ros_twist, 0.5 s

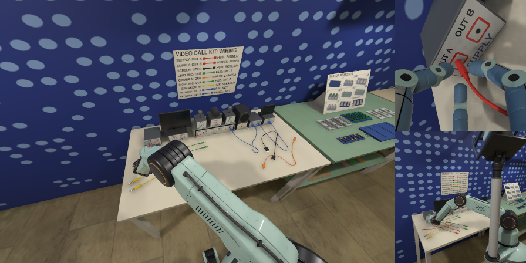R 681 369 48, 92 1 -40, -40 -1 -92, 24, tips 0 -18 147, 18 10 148, -18 11 148. Base. Head -14 44. Camera 53 190 731, 70 -17 -69, -24 -97 0

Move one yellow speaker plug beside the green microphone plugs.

twist: {linear: {x: -0.097, y: 0.004, z: 0.048}, angular: {x: 0.56, y: 0.21, z: -0.52}}
gripper: {position: 0.020}
thumb: {thumb_x: 0.000, thumb_y: 0.000, thumb_z: 0.000}
index: {index_x: -0.002, index_y: -0.002, index_z: -0.001}
middle: {middle_x: 0.003, middle_y: -0.001, middle_z: -0.001}
cmd_vel: {linear: {x: 0.000, y: 0.000}, angular: {z: 0.000}}
head: {pan: 0.00, tilt: 0.00}
